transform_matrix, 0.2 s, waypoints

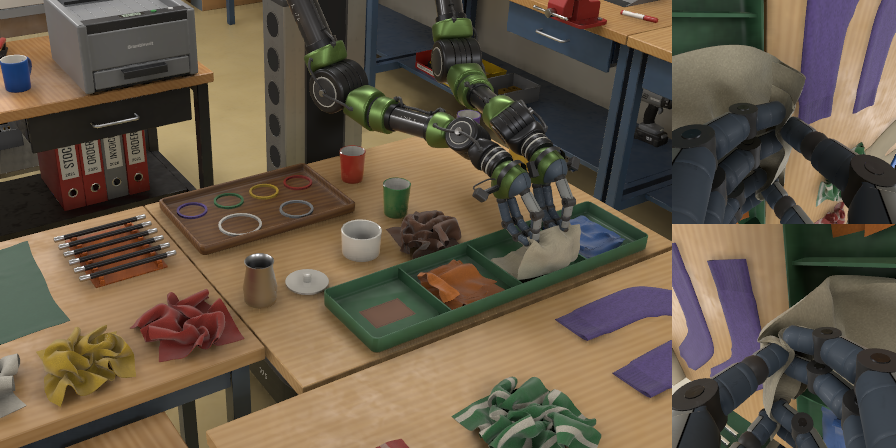R 783 -37 104, 59 9 -80, -81 -1 -59, 0, tips 0 -5 145, 12 8 145, -12 5 147. L 792 30 116, 60 -9 -80, 80 -4 60, 0, tips 0 6 145, 12 -7 146, -12 -6 148. Base. Camera 1861 -1159 1003, -73 46 -50, 52 85 1
right matrix: 0.063 -0.805 0.590 0.783 -0.996 -0.009 0.093 -0.037 -0.070 -0.593 -0.802 0.104; gripper: 0.000; thumb: 0.000 -0.005 0.145; index: 0.012 0.008 0.145; middle: -0.012 0.005 0.147
left matrix: 0.088 0.796 0.599 0.792 0.995 -0.041 -0.092 0.030 -0.048 0.604 -0.795 0.116; gripper: 0.000; thumb: 0.000 0.006 0.145; index: 0.012 -0.007 0.146; middle: -0.012 -0.006 0.148
base: 0.000 0.000 0.000

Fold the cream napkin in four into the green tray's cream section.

right matrix: 0.043 -0.823 0.566 0.778 -0.996 0.012 0.093 -0.044 -0.083 -0.568 -0.819 0.102; thumb: 0.000 0.011 0.136; index: 0.012 0.000 0.141; middle: -0.012 -0.010 0.140
left matrix: 0.102 0.799 0.592 0.794 0.994 -0.063 -0.087 0.021 -0.033 0.598 -0.801 0.109; thumb: 0.000 -0.011 0.136; index: 0.012 0.004 0.141; middle: -0.012 0.011 0.140
base: 0.000 0.000 0.001
